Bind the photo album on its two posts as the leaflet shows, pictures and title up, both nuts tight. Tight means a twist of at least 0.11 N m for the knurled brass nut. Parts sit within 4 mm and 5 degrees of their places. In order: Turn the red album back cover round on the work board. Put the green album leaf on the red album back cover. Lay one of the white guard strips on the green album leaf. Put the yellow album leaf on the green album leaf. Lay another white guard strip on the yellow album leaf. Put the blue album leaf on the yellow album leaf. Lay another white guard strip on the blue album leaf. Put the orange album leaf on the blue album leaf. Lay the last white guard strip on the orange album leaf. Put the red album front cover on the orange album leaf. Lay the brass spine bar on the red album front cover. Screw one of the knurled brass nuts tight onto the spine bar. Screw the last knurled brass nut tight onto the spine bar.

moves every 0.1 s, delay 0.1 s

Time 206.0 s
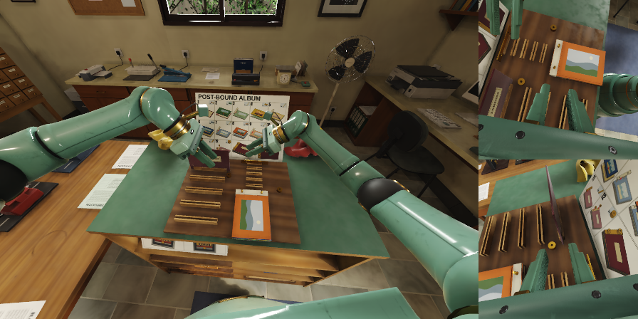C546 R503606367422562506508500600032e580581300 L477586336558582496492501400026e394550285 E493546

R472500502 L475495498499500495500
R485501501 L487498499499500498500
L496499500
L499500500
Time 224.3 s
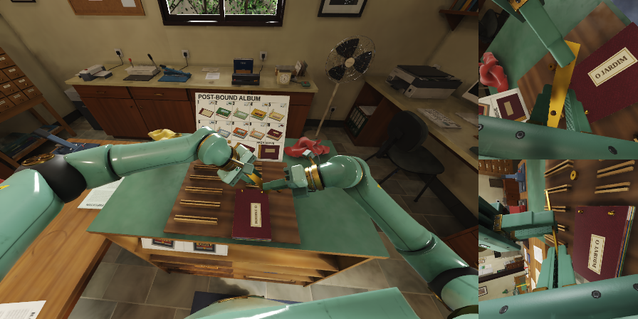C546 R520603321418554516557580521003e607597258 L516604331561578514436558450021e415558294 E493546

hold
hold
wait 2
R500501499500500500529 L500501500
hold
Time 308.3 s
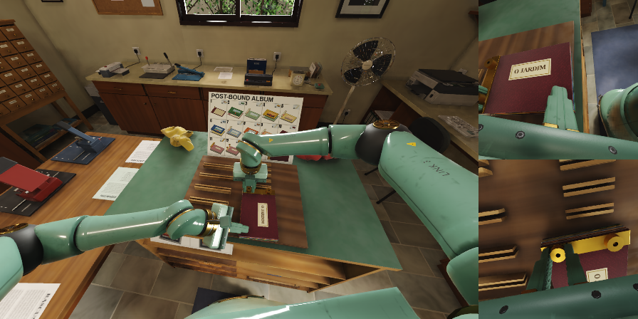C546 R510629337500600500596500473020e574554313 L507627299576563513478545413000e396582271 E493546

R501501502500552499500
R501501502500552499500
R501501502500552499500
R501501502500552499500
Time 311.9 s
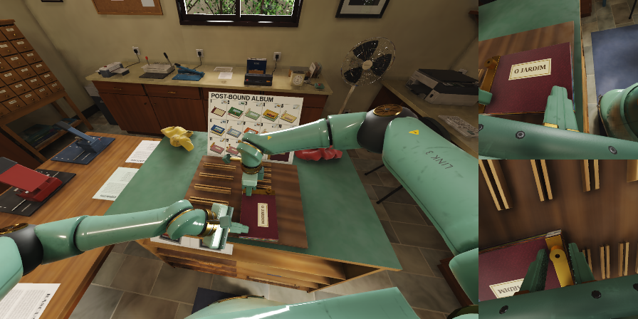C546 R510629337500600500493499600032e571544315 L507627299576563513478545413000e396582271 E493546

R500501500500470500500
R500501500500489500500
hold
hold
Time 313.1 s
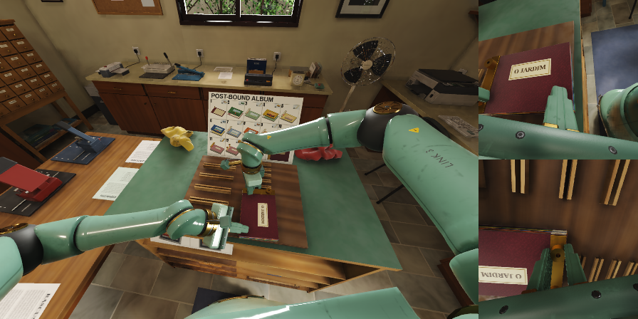C546 R510629337500600500499500600020e571544315 L507627299576563513478545413000e396582271 E493546

R500501501500551499500
R500501501500552499500
R500501501500552500500
R500500501500552500500
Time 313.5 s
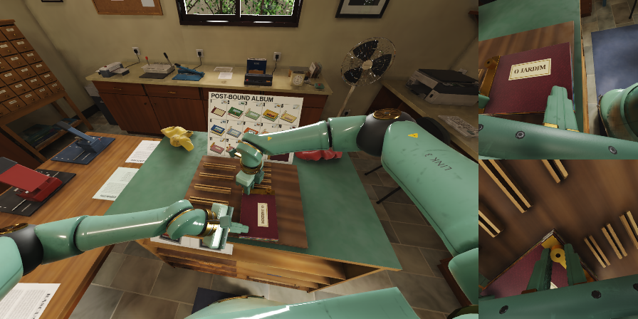C546 R510629337500600500569500572020e573548314 L507627299576563513478545413000e396582271 E493546

R500500501500552499500
R500500501500552499500
R500500501500553500500
R500500502500552500500
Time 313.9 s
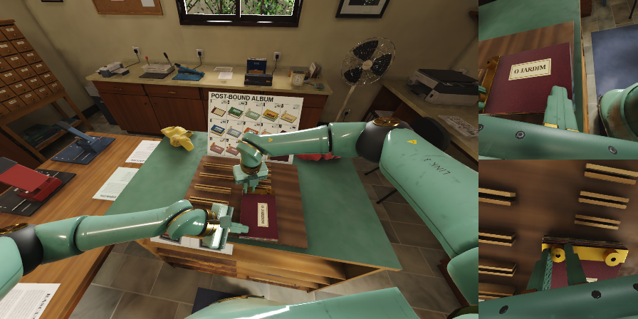C546 R510629337500600500600500502020e574552313 L507627299576563513478545413000e396582271 E493546

R500500502500552499500
R500500502500552499500
R500500502500552499500
R501500501500552499500
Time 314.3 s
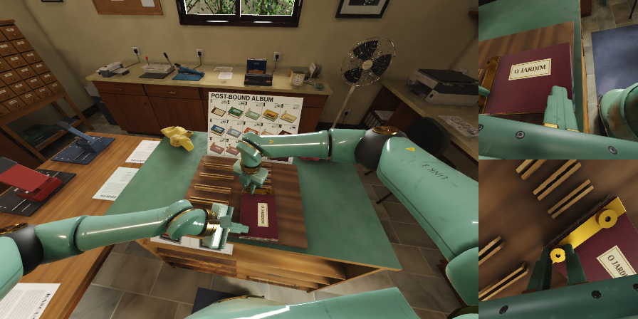C546 R510629337500600500573500431020e575557312 L507627300576563513478545413000e396582271 E493546

R501500501500553499500
R500500501500553499500
R500500501500552499500
R500500501500552500500
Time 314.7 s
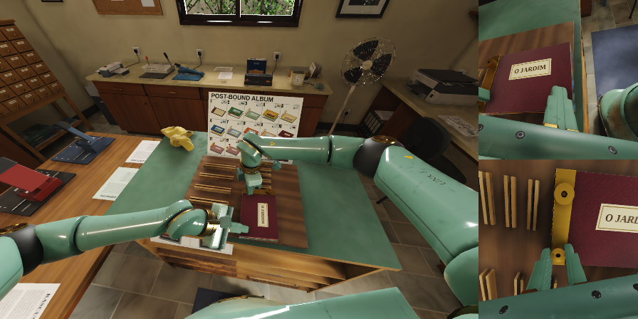C546 R510629337500600500503500400020e575562310 L507627299576563513478545413000e396582271 E493546

R500500501500549500500
R500501501500531500500
R499501501500512500500
hold
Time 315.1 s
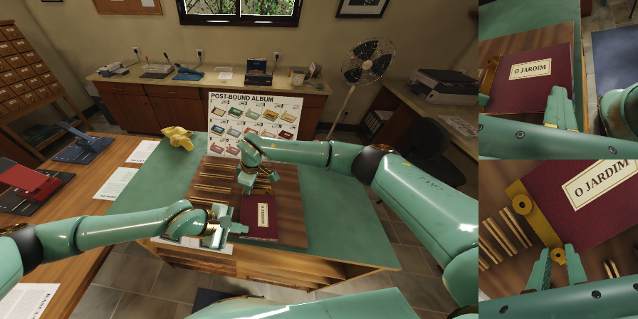C546 R510629337500600500457500410021e576565309 L507627300576563513478545413000e396582271 E493546

hold
R500501501500499500524
hold
hold
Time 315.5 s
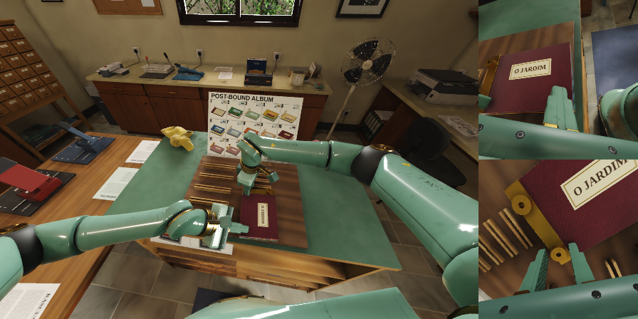C546 R510629338500600500457500410045e576565309 L507627299576563513478545413000e396582271 E493546

hold
R500500499
R500496499 L500503498
R501491500 L499500498
R502485500501499501500 L497493499499501501500
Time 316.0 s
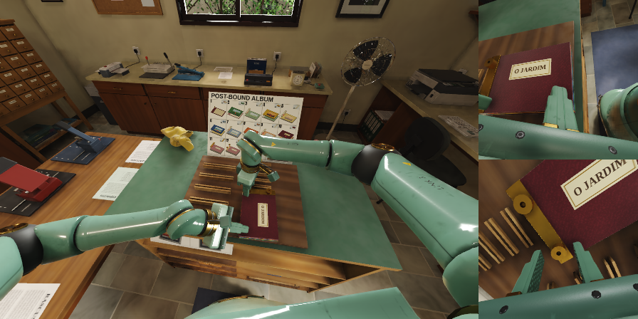C546 R510627337500600500457500410045e576564309 L507627299576564513478544413000e396582271 E493546

R505480499503497503500 L494485501499501501500
R512480500505493505500 L490481506
R518484501506490508500 L486481510
R521487501507489510500 L487486509
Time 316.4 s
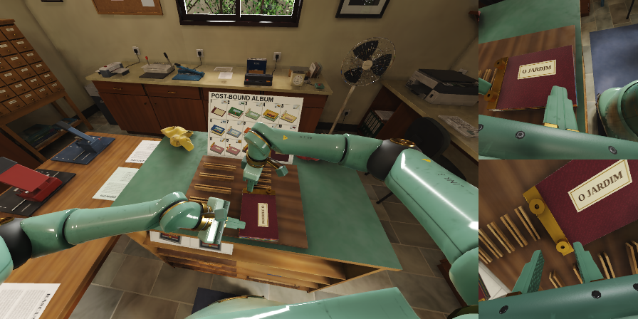C546 R515618338492599506466503406045e586560308 L503620302575565512476544413000e392576272 E493546

R520489500507489509500 L491492506
R515492500506492507500 L496497503
R510495500504495504500
R504498500502497502500
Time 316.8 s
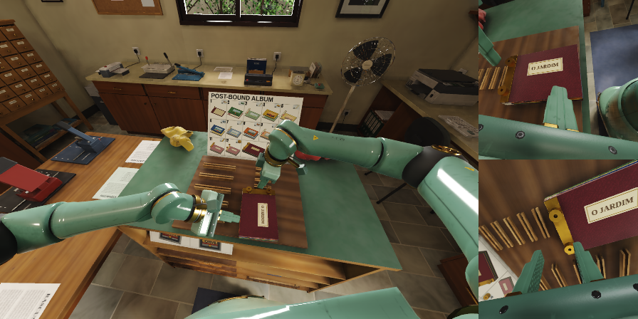C546 R522614338480597513477509403045e599560302 L500617303575565512476543413000e390573272 E493546

R501500499 L500501500
hold
hold
R503499500501499501500 L496497503500500500540
R507496500503496503500 L491493507500500500540
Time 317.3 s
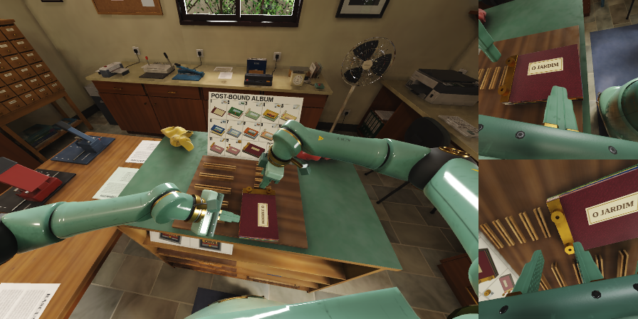C546 R522614338479597514478509403045e600560301 L500617303575565512476543413000e390572272 E493546

R514493500505493507500 L483487512500500500533
R519490500507490509500 L477481516
R522487500508489510500 L474478519
R522487499508488511500 L475479519
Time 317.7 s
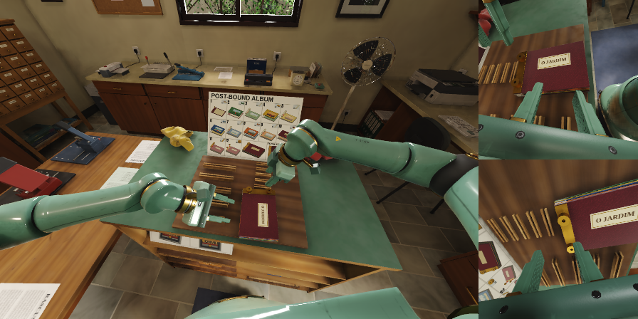C546 R529610338468593519489516402045e612559292 L492610309575565512476543413045e384565271 E493546

R522487499508488511500 L481485514
R521488499508489510500 L488490509
R516490499506492507500 L494496504
R510494500504495505500
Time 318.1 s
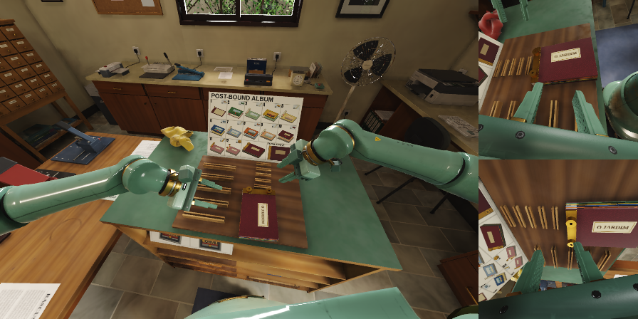C546 R537604338452585522501526403045e621557282 L485604315575565512476543413045e382561269 E493546

L500501500500499499500
R501501500 L500501500
R500501500500500500500
hold
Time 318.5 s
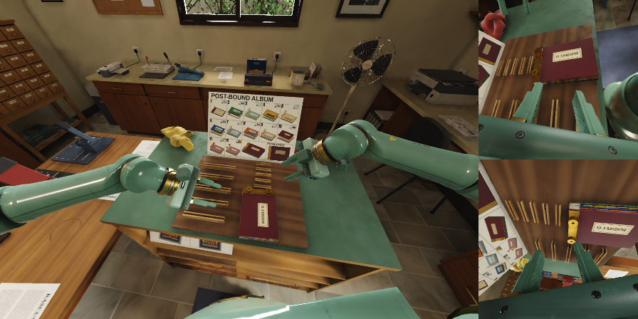C546 R540602338448582523504530405045e624556279 L484603315576564512477543413045e381562269 E493546

hold
hold
hold
hold
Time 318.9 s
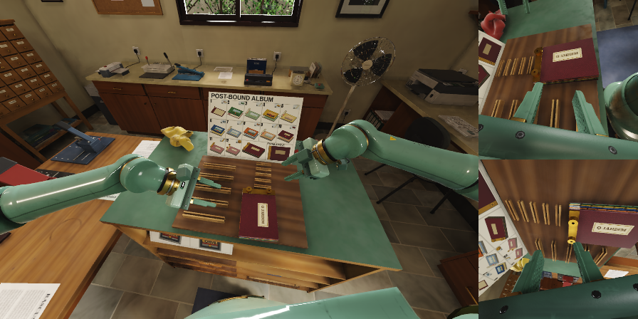C546 R540602338448582523504530405045e624556279 L484603315576564512477543413045e381562269 E493546

hold
hold
hold
hold
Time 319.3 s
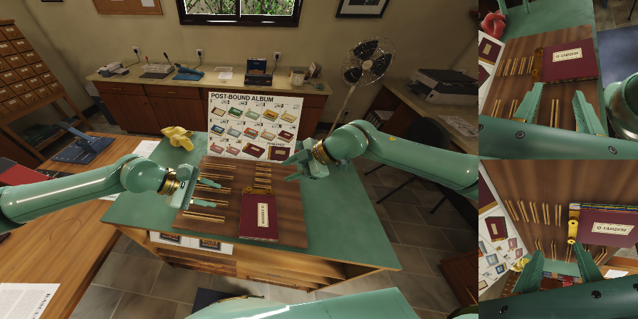C546 R540602338448582523504530405045e624556279 L484603315576564512477543413045e381562269 E493546

done
